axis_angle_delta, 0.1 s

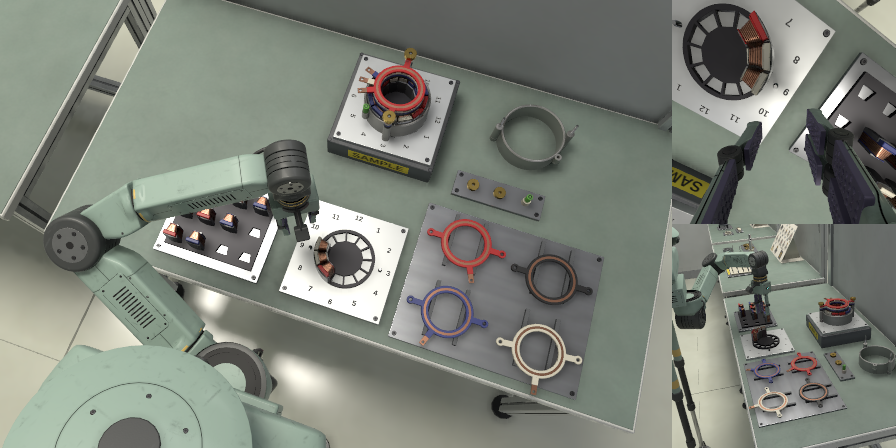R 561 8 129, 0 0 -100, -53 85 0, 42. Base. Camera 243 -183 1193, 30 10 -95, 32 -95 0

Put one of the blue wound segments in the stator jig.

position: 1.4 4.4 0.1; rotation: 0.00 0.00 1.00 26.5
base: 0.0 0.0 0.0
